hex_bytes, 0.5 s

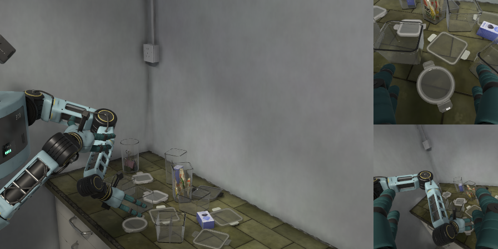R -290 433 1279, 13 13 98, 92 36 -17, 112, tips 19 -66 131, 19 66 131, -19 66 131, -19 -66 131. L -217 796 1516, 50 64 59, 77 0 -64, 112, tips 18 66 132, 19 -66 131, -19 -66 131, -19 66 131. Camera 896, 0 30 95, 100 0 0

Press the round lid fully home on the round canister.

8008008008008008000008008008008008008008008008008008008006A9807AC7800800800000800800800800800800800800800800800800
